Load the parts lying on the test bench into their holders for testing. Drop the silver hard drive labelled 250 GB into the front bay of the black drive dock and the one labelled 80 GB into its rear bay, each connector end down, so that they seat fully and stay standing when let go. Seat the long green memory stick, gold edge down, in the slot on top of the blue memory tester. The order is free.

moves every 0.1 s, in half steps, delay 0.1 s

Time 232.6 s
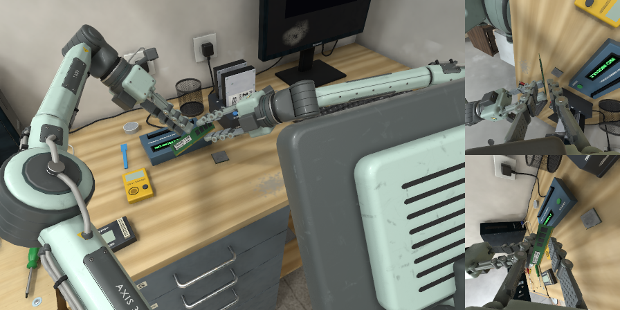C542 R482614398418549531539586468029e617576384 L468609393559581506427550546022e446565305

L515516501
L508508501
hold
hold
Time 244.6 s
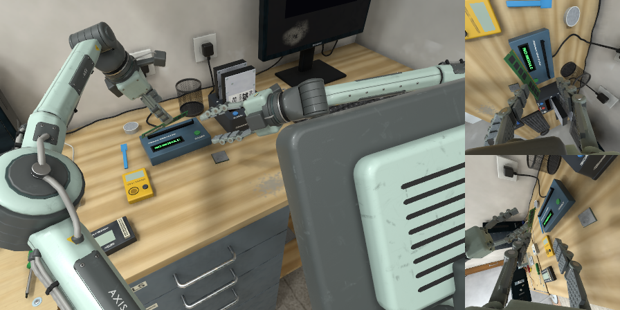C542 R486612397418548531539587469050e621576383 L451609414524587543453472584060e447563304

R498500506496498499474
R491498518491498496500
R481494531481498493500e478490502
R473488548471496491500e463508512
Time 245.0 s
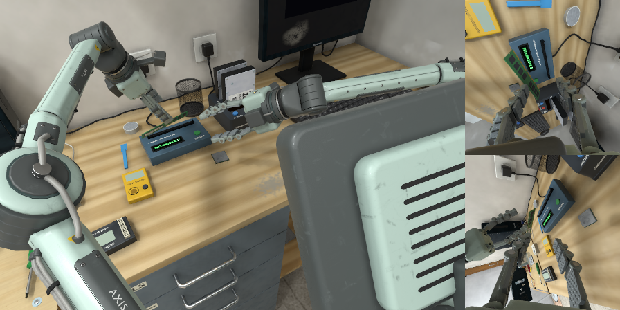C542 R484612399419551527541584464048e618574383 L451609414524587543453472584060e447563304

R467486558466494489500e450522517
R461492562462494488500e428526520
R458494554462494488500e419524516
R465496542472496489500
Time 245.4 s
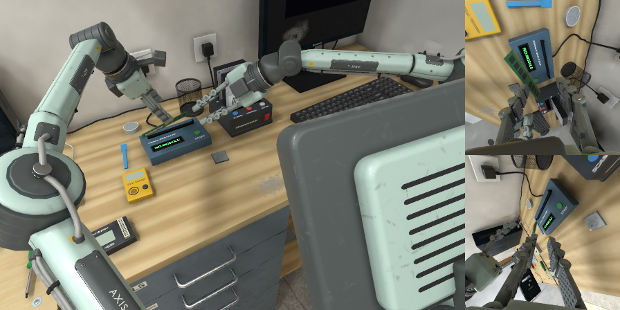C542 R478610411423562511549570448024e608578386 L451609414524587543453472584060e447563304

R478498528483498494500
R491498513
hold
R499500502
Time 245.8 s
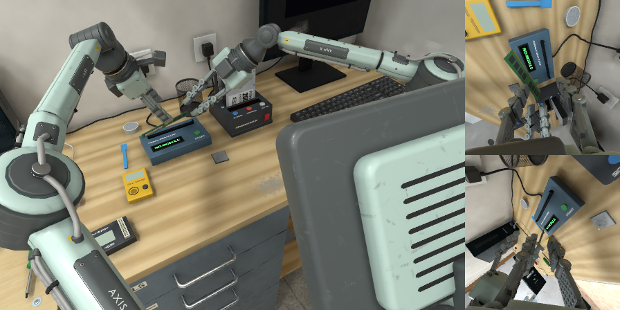C542 R472609417426567498554558439024e596581388 L451609414524587543453472584060e447563304

hold
R499502502
R494506500498502499500
R485512499
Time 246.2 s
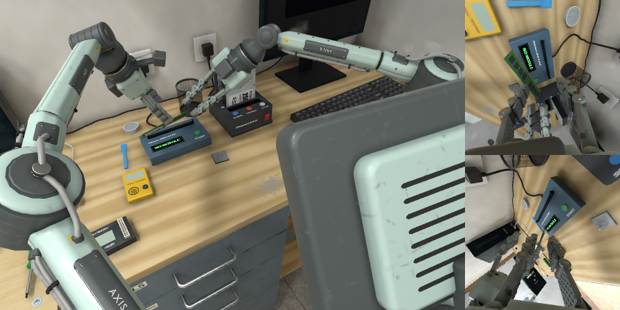C542 R472610417426567499554558439024e596581388 L451609414524587543453472584060e447563304

R479518498499502497500
R477520500
R481516499
R487512499
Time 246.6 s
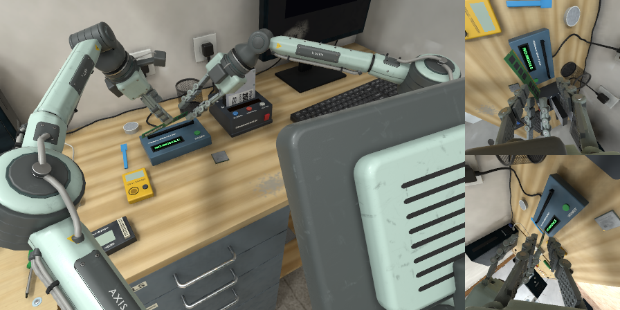C542 R467613417427568499554557438024e591582388 L451609414524587543453472584060e447563304

R494506500
hold
hold
R500500500500500500476
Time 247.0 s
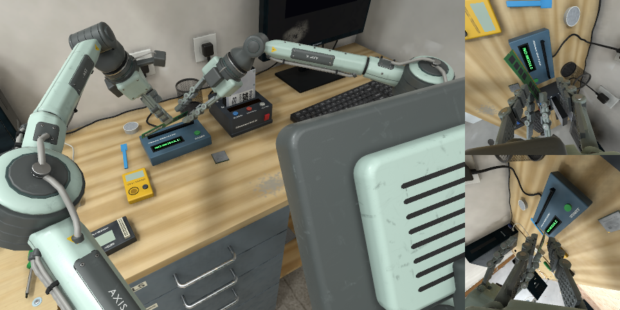C542 R466615417427568499554557438024e590582388 L451609414524587543453472584060e447563304

hold
hold
hold
hold
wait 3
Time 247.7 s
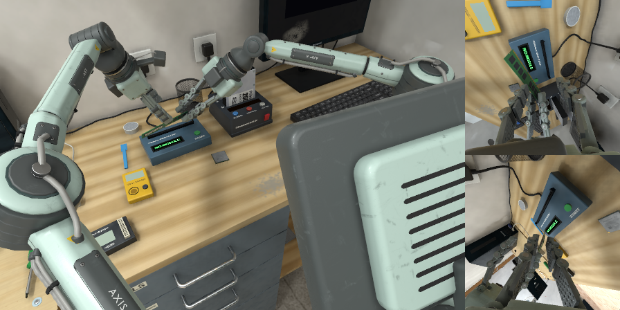C542 R466615417427568499554557438006e590582388 L451609414524587543453472584060e447563304

hold
hold
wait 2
L501496496
L503490493
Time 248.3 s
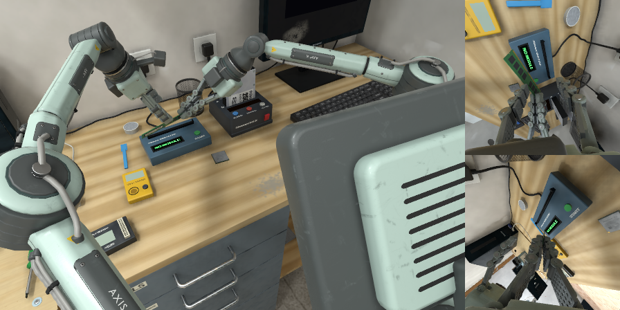C542 R466615417427568499554557438002e590582388 L451609414524587543453472584060e447563304

L505486491
L505486491500500500462
L501490487506498502500
L500496478512494502500
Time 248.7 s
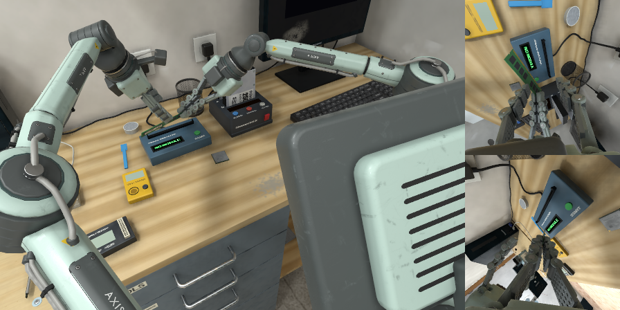C542 R466614417426567498554557438002e590583388 L452608413523587544453471583059e445561300

L498502467519490505500
L496504460522488509500
L493508457522488509500
L492510459522488509500e471490425
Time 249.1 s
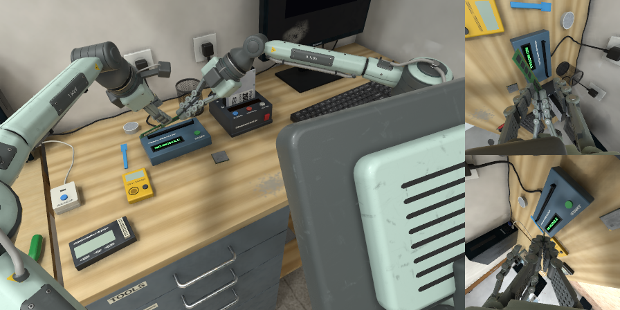C542 R465614415426567497554557438002e590583388 L453608407515579560449455573034e438555283

L489508462519490507500e475498437
L489506468512492507500e486496454
L490504477e493496474
Le499498491
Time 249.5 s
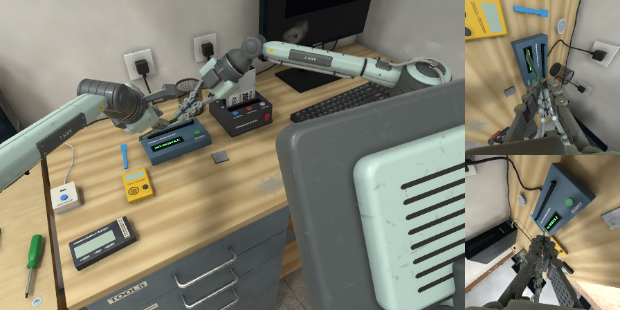C542 R466615417427568499554557438002e590583388 L451610400507570571446443562021e434554273

L501500498
hold
hold
L500506506
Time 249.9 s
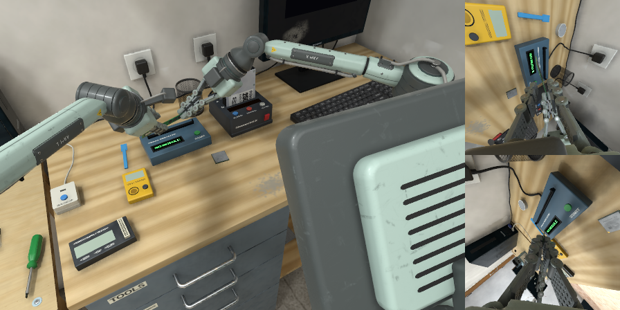C542 R466615417427568499554557438002e590583388 L452610400507570571447443562022e435554273

L501514513e495512513
L504518519e491522518
L503520520
L502518518501500498500
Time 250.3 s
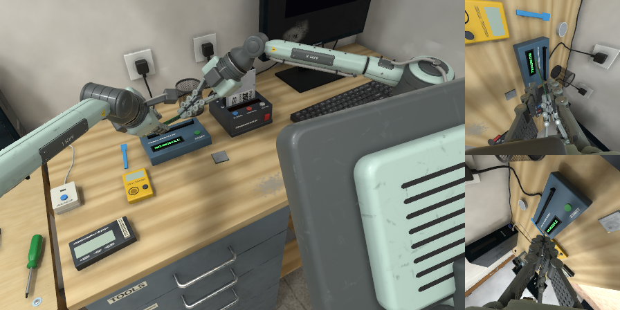C542 R466615417427568499554557438002e590582388 L452613403507571570447443563022e434558277

L501512513
L500506504
L502502501
hold
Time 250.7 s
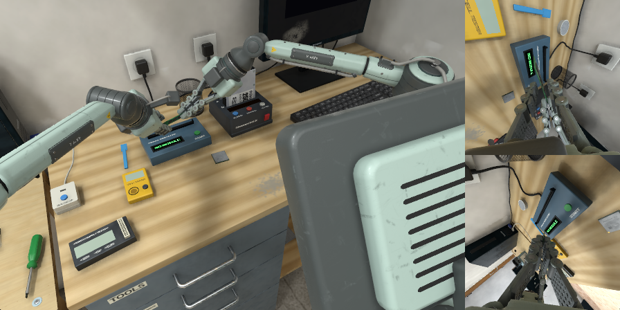C542 R466615417427568499554557438002e590582388 L452615405508570571446443562022e434559279

L500500500500500500478
hold
hold
hold
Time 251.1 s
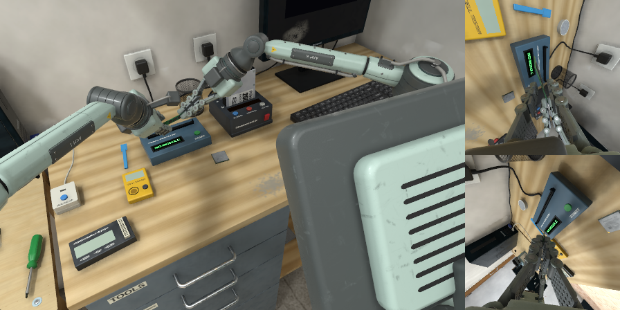C542 R466615417427568499554557438002e590583388 L452615405508570571446443562013e434559279

hold
hold
hold
hold
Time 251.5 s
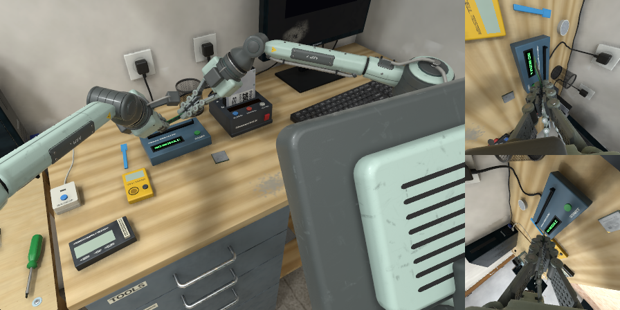C542 R466615417427568499554557438002e590583388 L452615405508570571446443562002e434559279

R500500500500500500520
hold
hold
hold
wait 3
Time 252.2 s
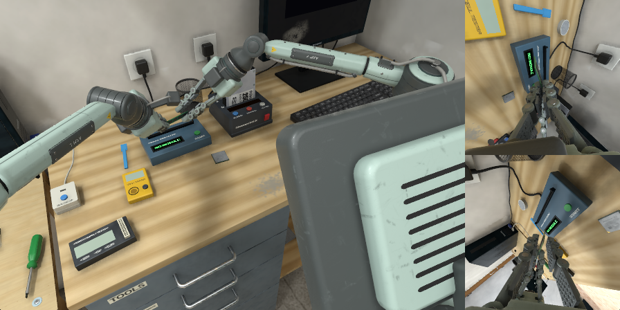C542 R466615417427568499554557438026e590583388 L452615405508570571446443562002e434559279

hold
R506494500
R515486499
R527478497502500501500
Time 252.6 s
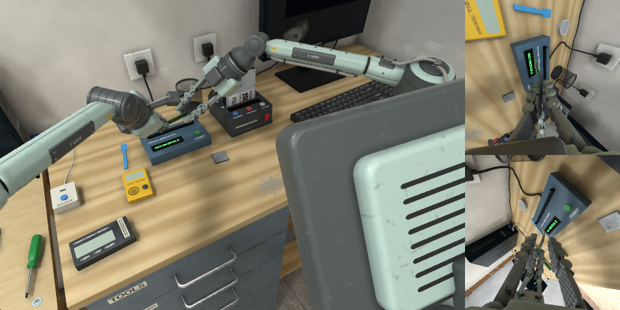C542 R468613417427568499554557438026e592582388 L452615405508570571446443562002e434559279

R536472495506502502500
R538476489513502505500 L498504512496502500500
R533490476521502508500 L494510532485504499500
R526504471525502507500 L491520550475508497500
